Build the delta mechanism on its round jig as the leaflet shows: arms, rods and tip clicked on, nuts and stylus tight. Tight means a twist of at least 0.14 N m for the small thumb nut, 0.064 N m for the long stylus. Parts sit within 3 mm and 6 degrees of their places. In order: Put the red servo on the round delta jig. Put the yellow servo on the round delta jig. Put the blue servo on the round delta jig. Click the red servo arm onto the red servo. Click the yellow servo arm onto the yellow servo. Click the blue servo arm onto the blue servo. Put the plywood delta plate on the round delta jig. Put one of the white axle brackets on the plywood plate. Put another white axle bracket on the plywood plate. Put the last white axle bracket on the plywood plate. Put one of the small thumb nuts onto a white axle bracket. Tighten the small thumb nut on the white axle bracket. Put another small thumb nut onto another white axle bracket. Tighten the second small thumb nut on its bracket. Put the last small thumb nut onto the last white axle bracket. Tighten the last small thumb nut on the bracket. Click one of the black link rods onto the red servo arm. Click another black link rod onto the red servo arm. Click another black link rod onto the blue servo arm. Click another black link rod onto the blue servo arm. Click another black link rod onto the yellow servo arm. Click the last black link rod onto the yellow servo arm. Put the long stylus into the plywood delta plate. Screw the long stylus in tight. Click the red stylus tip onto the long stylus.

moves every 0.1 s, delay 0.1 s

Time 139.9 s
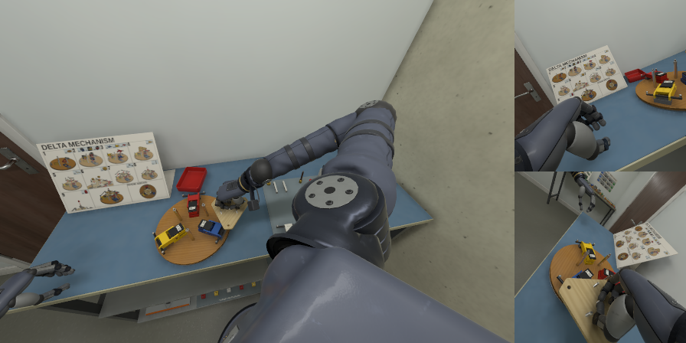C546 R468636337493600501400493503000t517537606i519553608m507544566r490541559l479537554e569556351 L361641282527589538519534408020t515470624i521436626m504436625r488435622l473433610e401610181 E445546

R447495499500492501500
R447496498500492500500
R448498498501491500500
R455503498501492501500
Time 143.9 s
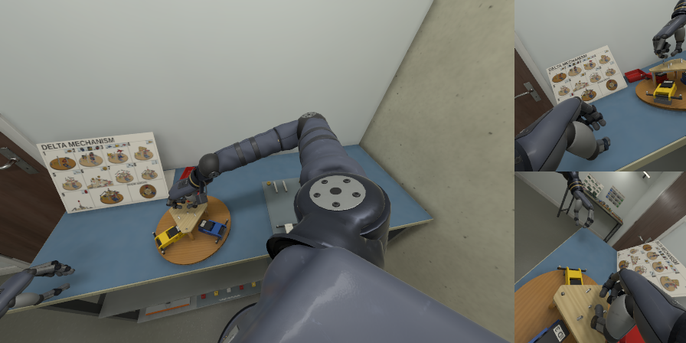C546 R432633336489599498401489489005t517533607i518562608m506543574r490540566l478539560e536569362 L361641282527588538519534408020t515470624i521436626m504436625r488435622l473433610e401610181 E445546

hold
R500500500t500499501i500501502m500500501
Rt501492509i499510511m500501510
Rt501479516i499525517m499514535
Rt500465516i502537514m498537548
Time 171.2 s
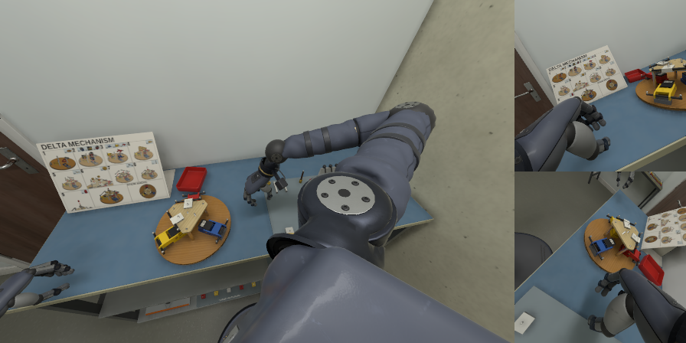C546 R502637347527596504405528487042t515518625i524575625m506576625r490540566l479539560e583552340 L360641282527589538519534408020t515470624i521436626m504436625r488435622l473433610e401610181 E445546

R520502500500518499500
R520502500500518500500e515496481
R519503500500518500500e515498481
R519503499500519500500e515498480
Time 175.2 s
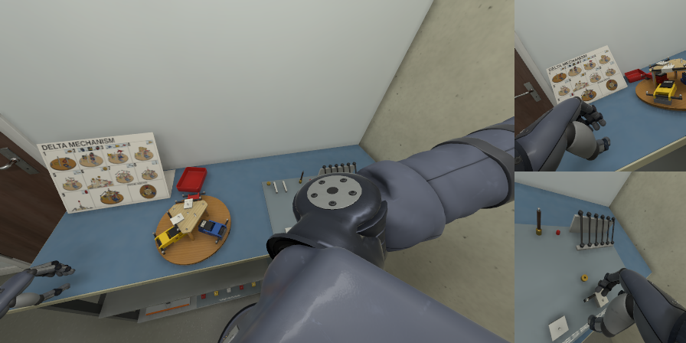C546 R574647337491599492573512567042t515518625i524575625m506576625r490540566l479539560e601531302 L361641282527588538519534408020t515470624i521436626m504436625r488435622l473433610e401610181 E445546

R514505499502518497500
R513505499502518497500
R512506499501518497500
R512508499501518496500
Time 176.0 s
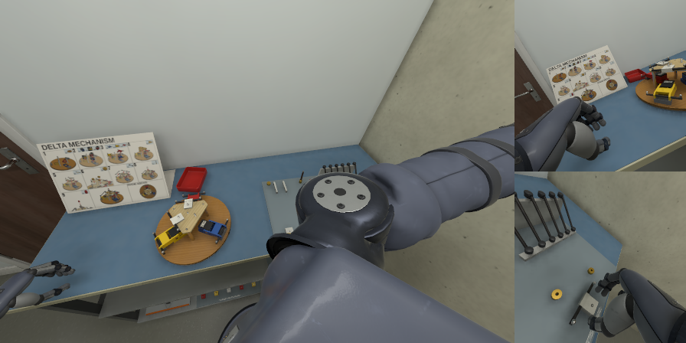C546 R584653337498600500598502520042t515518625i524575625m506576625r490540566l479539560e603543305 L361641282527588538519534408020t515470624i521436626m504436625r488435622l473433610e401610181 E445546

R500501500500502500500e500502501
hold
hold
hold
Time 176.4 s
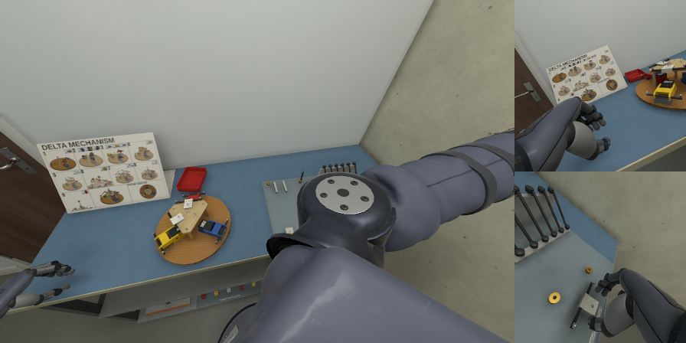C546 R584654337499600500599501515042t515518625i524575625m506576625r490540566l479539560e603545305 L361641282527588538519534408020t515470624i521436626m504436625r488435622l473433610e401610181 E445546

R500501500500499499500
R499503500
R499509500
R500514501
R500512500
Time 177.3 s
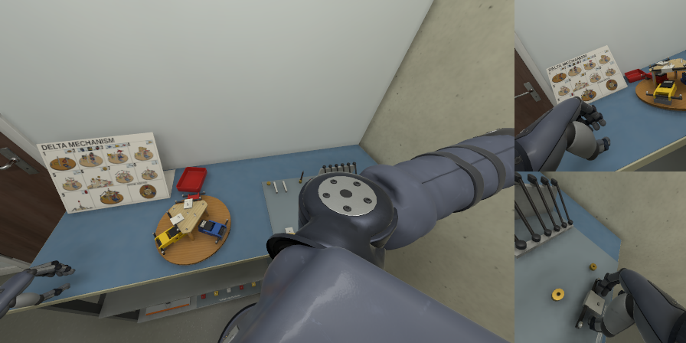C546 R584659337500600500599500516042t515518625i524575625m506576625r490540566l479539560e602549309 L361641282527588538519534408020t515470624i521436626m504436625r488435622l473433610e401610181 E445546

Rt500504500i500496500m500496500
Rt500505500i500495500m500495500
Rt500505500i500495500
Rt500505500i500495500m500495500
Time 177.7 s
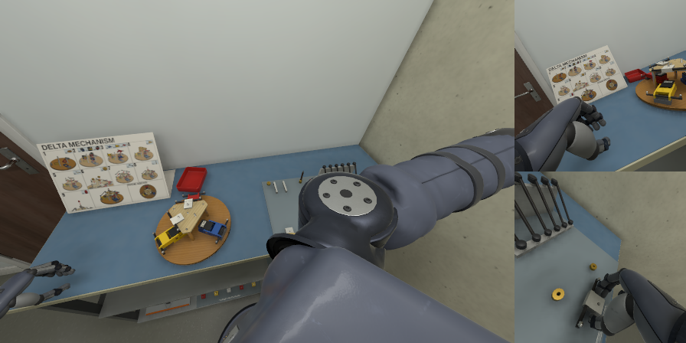C546 R584659337500600500599500516035t515522625i524571625m506572625r490540566l479539560e602549309 L361641282527588538519534408020t515470624i521436626m504436625r488435622l473433610e401610181 E445546

Rt500505500i500495500m500495500
Rt500505500i500495500m500495500
Rt500500499i499500500m500495500
Rt501506498i499497499m500498499r500500499l500500499
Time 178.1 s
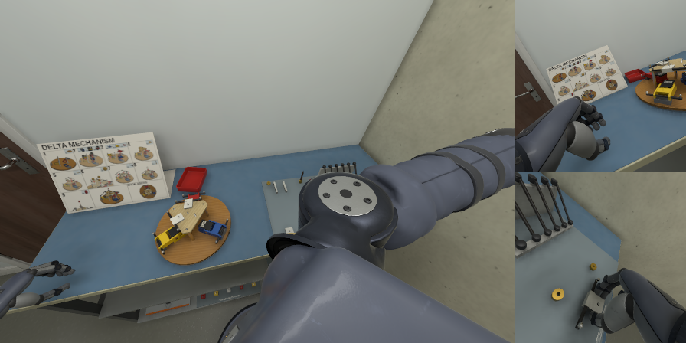C546 R584659337500600500599500515027t515525625i524567626m507567625r490540566l479539560e602549309 L361641282527588538519534408020t515470624i521436626m504436625r488435622l473433610e401610181 E445546

Rt501513497i499494498m500496498r500500497l500500498
Rt502519496i499491498m499493497l501500497
Rr500500497
Ri499491497m499492497r500500497l501501497
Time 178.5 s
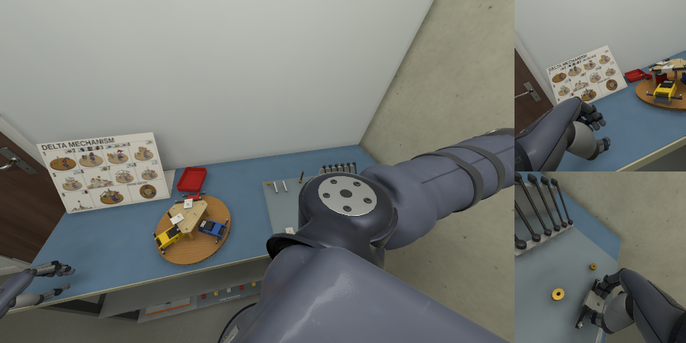C546 R584659337500600500599500516025t515527624i524567625m506567625r490540563l479539557e602549309 L361641282527588538519534408020t515470624i521436626m504436625r488435622l473433610e401610181 E445546

Rt501516495i499490497m500492497
Rr500500497l500500498
Rt501517495r500500497l500500498
R500499500
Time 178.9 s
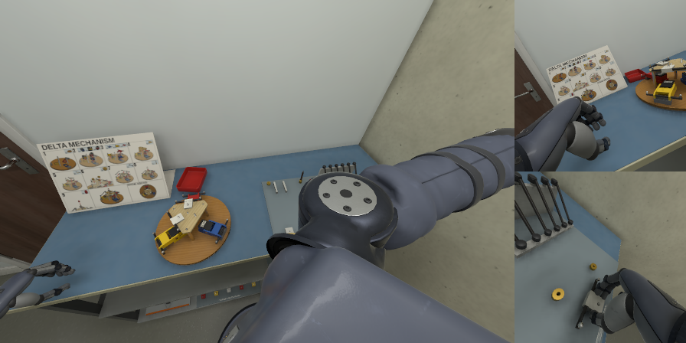C546 R584659337500600500599500516025t515527624i524567625m506567625r491540560l479539555e602549309 L360641282527588538519534408020t515470624i521436626m504436625r488435622l473433610e401610181 E445546

R500493500r499501497l500501498
R498486500500499500500
R488478500500496500500
R476473502500493500500r500501499l500501499
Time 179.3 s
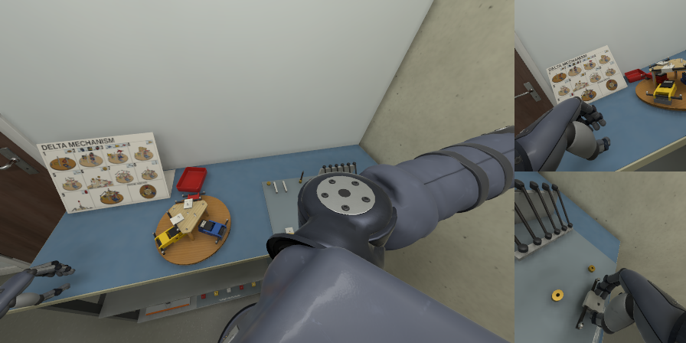C546 R583655337500600500599500517025t515527624i524567625m506567625r490541557l479540552e602547308 L360641282527588538519534408020t515470624i521436626m504436625r488435622l473433610e401610181 E445546

R463477506500490500500
R453483511500487500500
R448488515500484500500r500501499l500501499e489513532
R449491517500482500500
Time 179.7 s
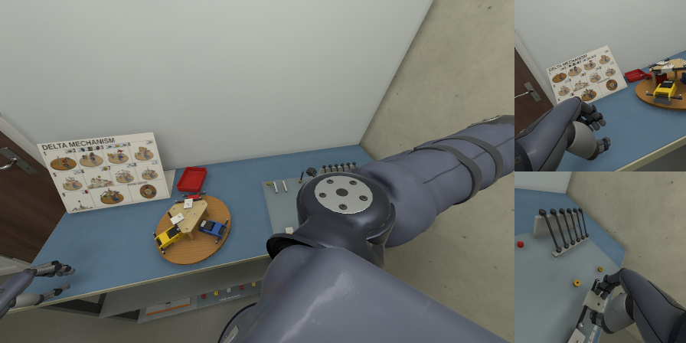C546 R566646340500600500594500533025t515527624i524566625m506567625r490542557l478541552e601545313 L361641282527588538519534408020t515470624i521436626m504436625r488435622l473433610e401610182 E445546

R452493518500481500500
R455494517500481501500
R458494515500481501500
R461494514500481500500
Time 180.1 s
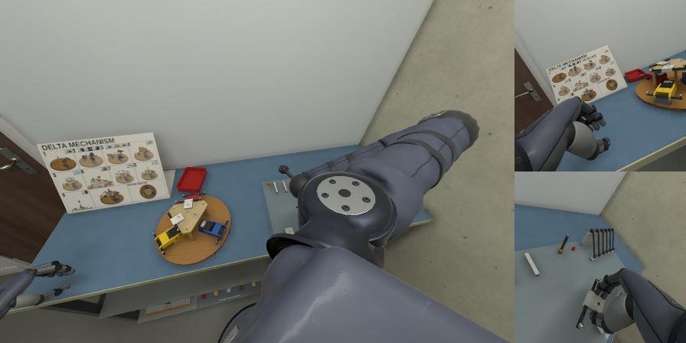C546 R546643348500600500581500558025t515527624i524566625m506567625r490542556l478542551e593551328 L361642282527589538519534408020t515470624i521436626m504436625r488435622l473433610e401610181 E445546

R463495513500481500500e483508521
R465496512500482501500
R468496511500482501500
R470495509501481500500
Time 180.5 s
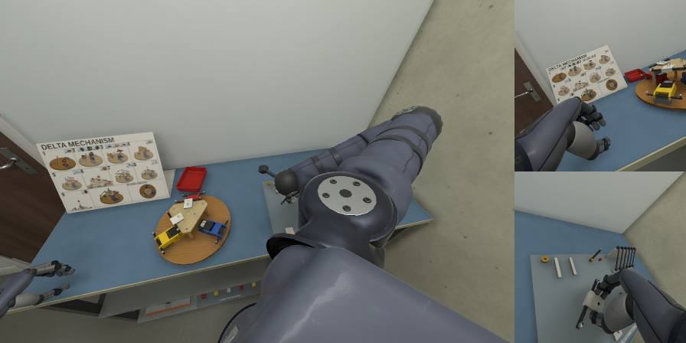C546 R530640353500600500562500578025t515527624i524566625m506567625r490542556l478542551e585553338 L361641282527589538519534408020t515470624i521436626m504436625r488435622l473433610e401610181 E445546

R471496506501481500500
R472496505500481500500
R474496504500481501500
R475496503500481501500
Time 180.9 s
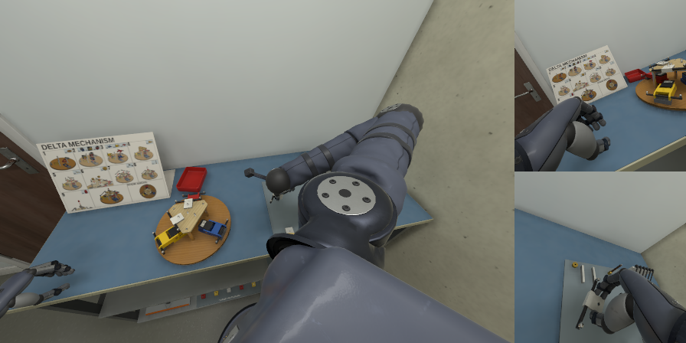C546 R517639356500600500537500593025t515527624i524566625m506567625r490542556l478542551e579554343 L361641282527589538519534408020t515470624i521436626m504436625r488435622l473433610e401610181 E445546

R476496501500481500500
R477496500500482500500
R478496499500482501500
R478496498500481501500
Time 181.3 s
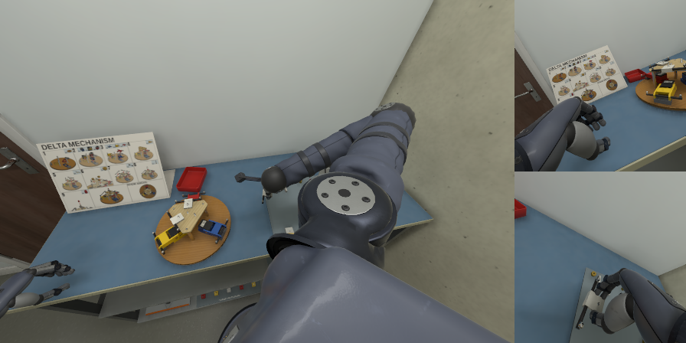C546 R507637356500600500510500600025t515527624i524566625m506567625r490542556l478542551e577555346 L361641282527588538519534408020t515470624i521436626m504436625r488435622l473433610e401610181 E445546

R479497496500481500500
R480497495500481500500
R480497495500481501500
R481497495500481501500
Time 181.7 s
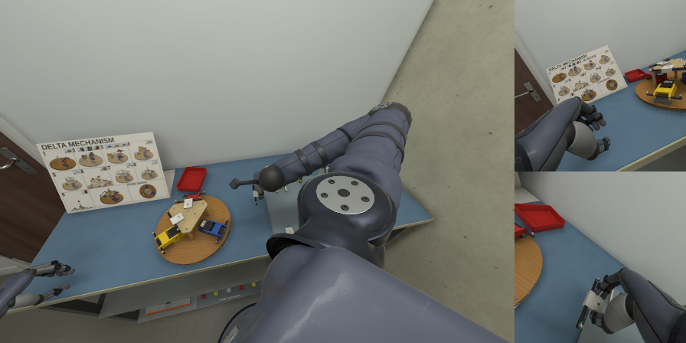C546 R498636355500600500481500598025t515527624i524566625m506567625r490542556l478542551e575555347 L361641282527588538519534408020t515470624i521436626m504436625r488435622l473433610e401610181 E445546

R482497495500482500500
R482496494500482500500
R482497493500481501500
R483497493500481501500
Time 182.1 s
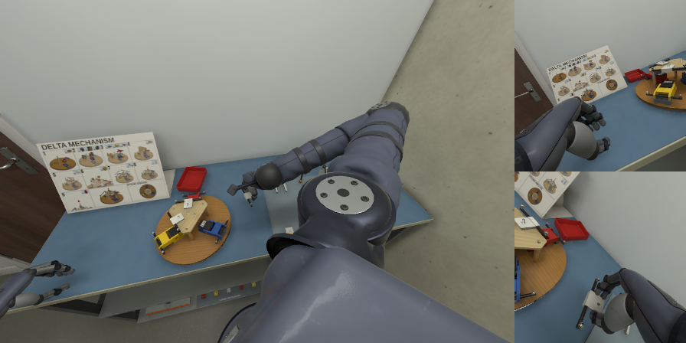C546 R490634352500600500454500589025t515527624i524566625m506567625r490542556l478542551e574555347 L361641282527588538519534408020t515470624i521436626m504436625r488435622l473433610e401610181 E445546

R484497493500481500500
R484497492500481500500
R484497491499482501500
R484497492499482501500
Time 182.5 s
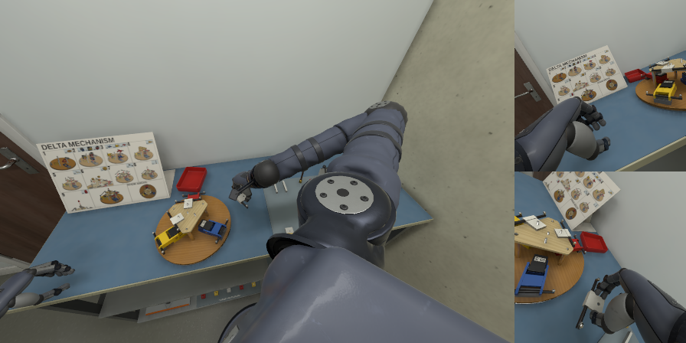C546 R482633349500600500431500572025t515527624i524566625m506567625r490542556l478542551e573555348 L361641282527588538519534408020t515470624i521436626m504436625r488435622l473433610e401610181 E445546

R485497492500481500500
R485497492500481500500
R486498492500481500500
R485497492500481501500
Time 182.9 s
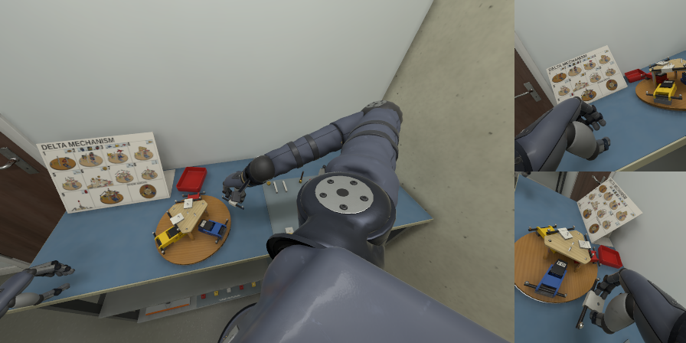C546 R476632345500600499413500550025t515527624i524566625m506567625r490542556l478542551e572555349 L361641282527588538519534408020t515470624i521436626m504436625r488435622l473433610e401610181 E445546

R486497492500482501500
R486497492500482500500
R486497492499481500500
R486498492499481500500
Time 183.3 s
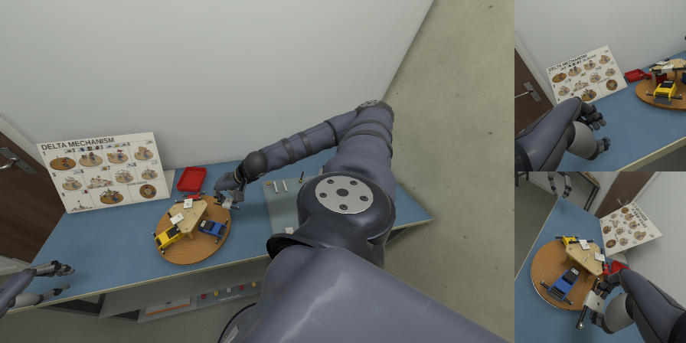C546 R469631342500600500403500524025t515527624i524566625m506567625r490542556l478542551e568556352 L360641282527588538519534408020t515470624i521436626m504436625r488435622l473433610e401610181 E445546

R486498493500481500500
R486497493500481500500
R486497493500481501500e485499509
R487498494500483501500e484498509
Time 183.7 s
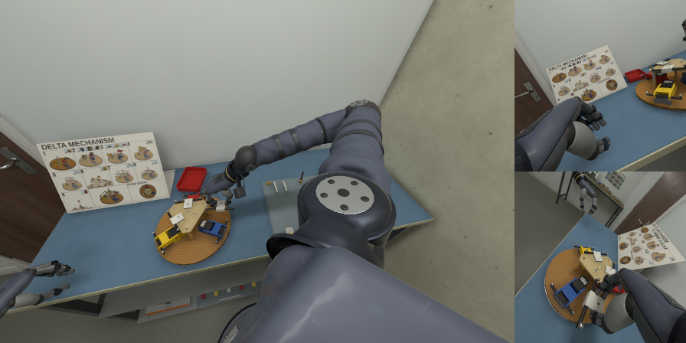C546 R463630339500600499400500495025t515527624i524566625m506567625r490542556l478542551e563557354 L361641282527589538519534408020t515470624i521436626m504436625r488435622l473433610e401610181 E445546

R492499497500489500500e489499505
R498500499500496500500e497500502
hold
hold
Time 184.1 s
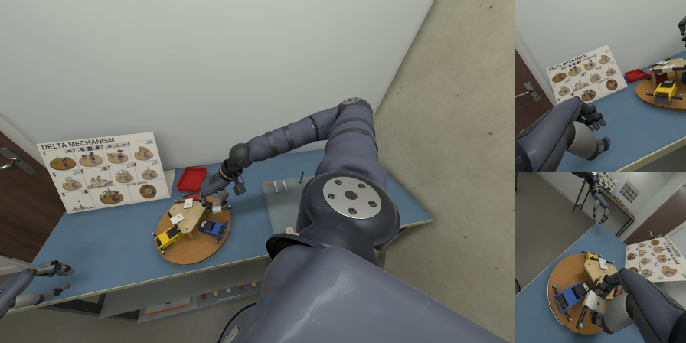C546 R461630337500600499402500482025t515527624i524566625m506567625r490542556l478542551e559557357 L361641282527588538519534408020t515470624i521436626m504436625r488435622l473433610e401610181 E445546

R495499497500492500500
R489499495500484500500
R485498495500481500500
R486499495500481500500t503517496r500501500
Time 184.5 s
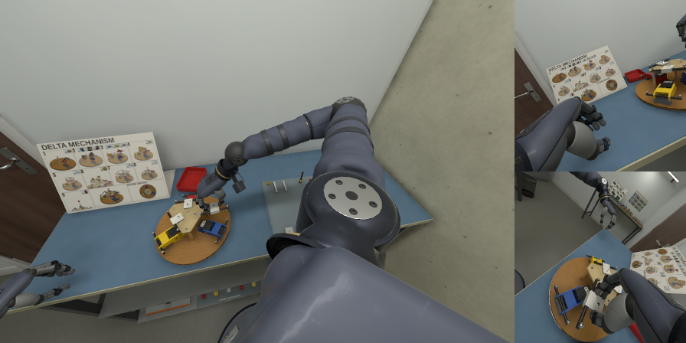C546 R458629336500600499405500467025t515527624i524566625m506567625r490542556l478542551e555557358 L360641282527588538519534408020t515470624i521436626m504436625r488435622l473433610e401610181 E445546

R487499495500482500500
R487499495500482500500
R487499496500481500500
R487499497500481500500
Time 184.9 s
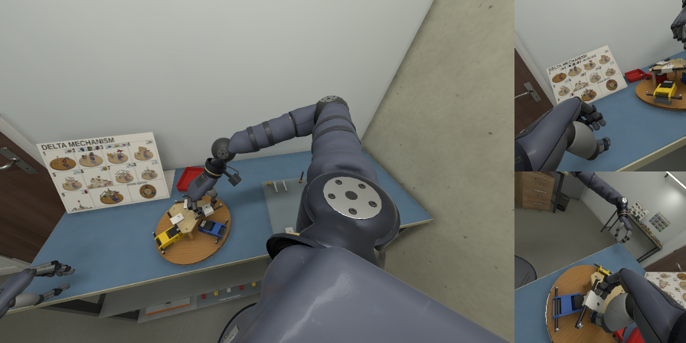C546 R452629334500600499418500443025t516527625i524567625m506567625r490543556l478542551e546557361 L360641282527589538519534408020t515470624i521436626m504436625r488435622l473433610e401610181 E445546

R487500497500481500500
R487501497500481500500
R487502497500481500500e471503503
R487502498500481500500e471503502
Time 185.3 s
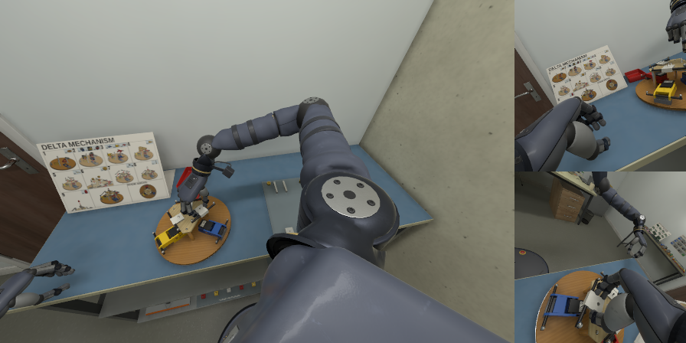C546 R446629333501600499438500422025t516527625i524567625m506567625r490543556l478542551e535559363 L361641282527589538519534408020t515470624i521436626m504436625r488435622l473433610e401610181 E445546

R488504499500482500500e472504501
R490507499500482500500e474505500
R493507499500485500500t501517495
R497506499500489500500
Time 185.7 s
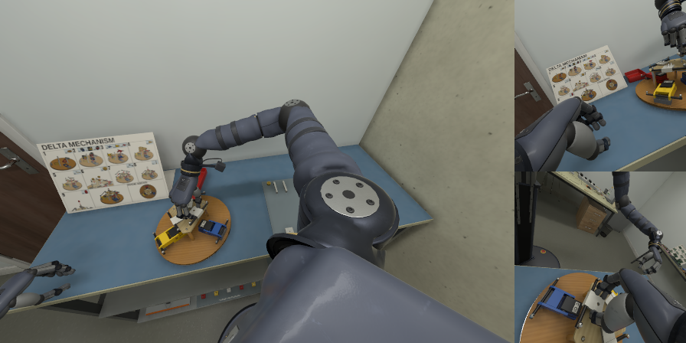C546 R441632332501600499462500408025t516527625i524567625m506567625r490543556l478542551e523561364 L361641282527588538519534408020t515470624i521436626m504436625r488435622l473433610e401610181 E445546

R499503500500494500500
hold
hold
hold
R501501500
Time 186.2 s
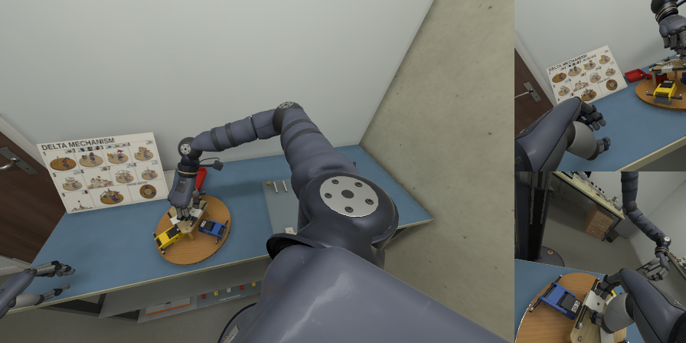C546 R441633332501600499469500405025t515527624i524566625m506567625r490543556l478542551e519562363 L361641282527588538519534408020t515470624i521436626m504436625r488435622l473433610e401610181 E445546

R501503501501501500500
R501508500
R501511500
R500510500
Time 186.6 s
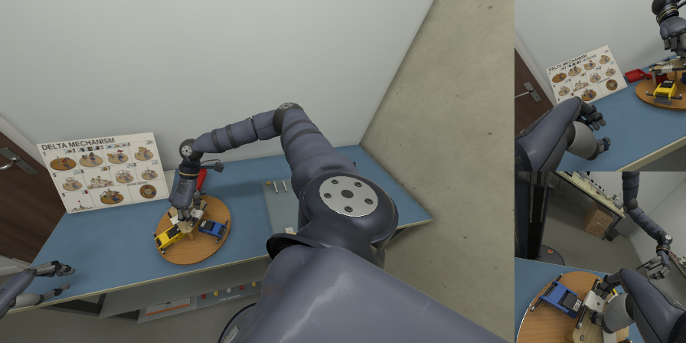C546 R441635332501600500468500405025t515527624i524566625m506567625r490543556l478542551e519563363 L360641282527588538519534408020t515470624i521436626m504436625r488435622l473433610e401610181 E445546

R500506500
R500503500
hold
hold
Rt501509498i499496499m500496499
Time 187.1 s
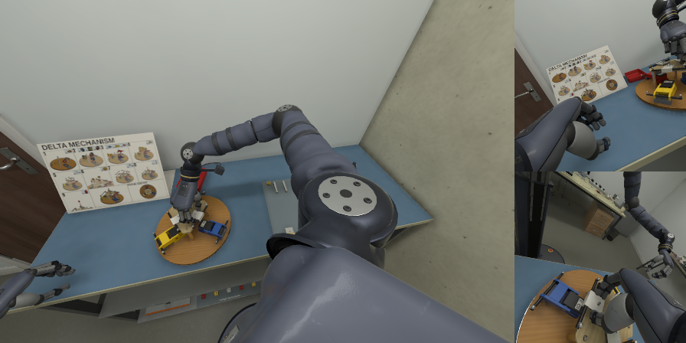C546 R441637332501600500468500405025t515527624i524566625m506567625r490543556l478542551e519564363 L360641282527588538519534408020t515470624i521436626m504436625r488435622l473433610e401610181 E445546

Rt501500500i500500501m500499500
Rt500498500i500502500m500501500
Rt500497500i500503500m500503500
Rt500497500i500504500m500504500
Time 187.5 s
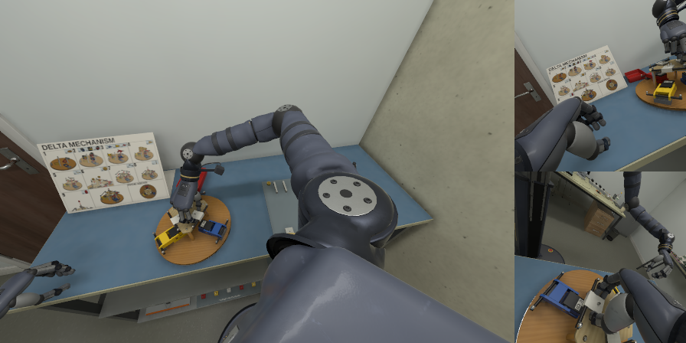C546 R441637332501600500468500405028t515525625i524568626m507568625r490543556l478542551e519564363 L361641282527588538519534408020t515470624i521436626m504436625r488435622l473433610e401610181 E445546

Rt500493500i500507500m500507500r500499502l500499501
Rt500492500i500508500m500507500r500500504l501497503
Rt500492500i500508500m500506500r500498506l500499504
Ri500506500m500504500r500499503l500499503
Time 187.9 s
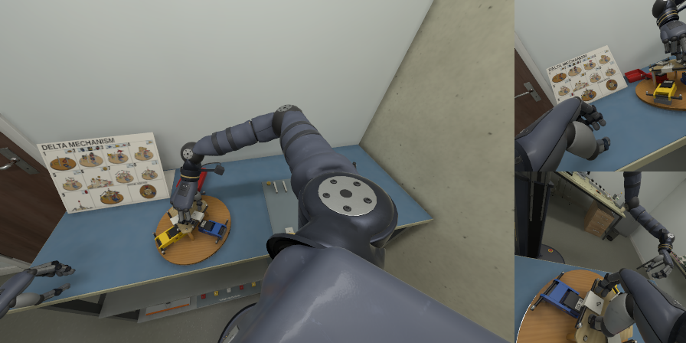C546 R441637332501600500468500405041t515518624i524575625m507575625r490543559l478540553e519564363 L361641282527588538519534408020t515470624i521436626m504436625r488435622l473433610e401610181 E445546

Rt500499500m500503500r500497504l500501504
Rt500502500r500498503l501499504
Rt500504500i499500500m499500500r500499504l501499504
Rt500510499i499496500m500496500r500501501l501499501
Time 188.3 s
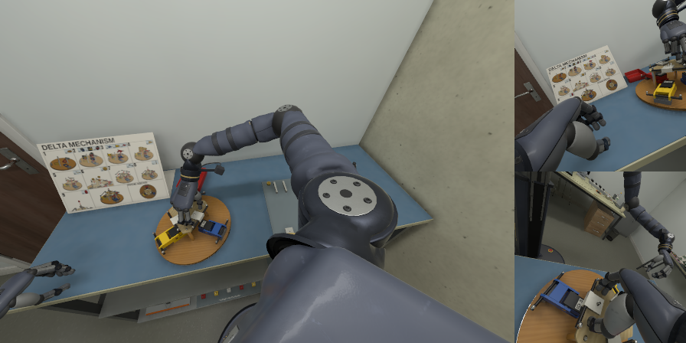C546 R441638332501600500468500405047t515516624i524579625m507578625r490539564l479540558e519564363 L361641282527588538519534408020t515470624i521436626m504436625r488435622l473433610e401610181 E445546

Rt501516497i499492499m500493499r500501498l500500498
Rt501518496i500490499m500492498l501500497
R500494500t502523494i499486498m500488497r500500497
R500483500t502522493i499488498m499489497r500500497l501501498
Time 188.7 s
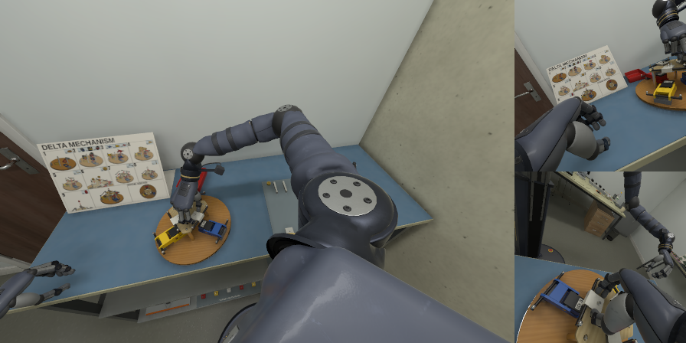C546 R441637332501600500468500405026t516530622i523571624m506570623r490540563l479539556e519564363 L361641282527588538519534408020t515470624i521436626m504436625r488435622l473433610e401610181 E445546

R508476506t501513496l500500498
R523476518500499500500t498481505i501506502m500505503r500500502l500500502e525486502
R535484528
R536494529
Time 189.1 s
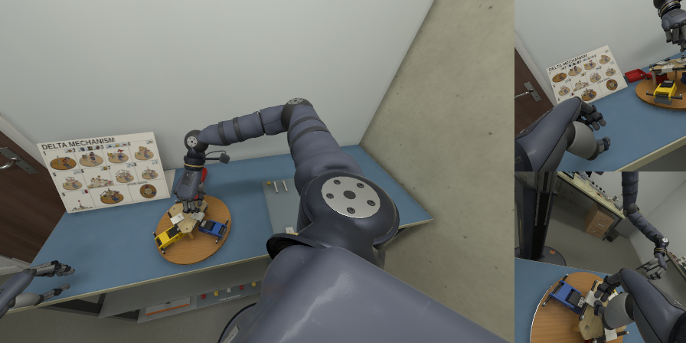C545 R448628338501600500469501405013t516537621i523565624m506565623r491540562l479539556e525559364 L361641282527588538519534408020t515470624i521436626m504436625r488435622l473433610e401610182 E445546

R522500518t500493502r499500502l500500502
Rr499500502l500500502
hold
Rr500500502
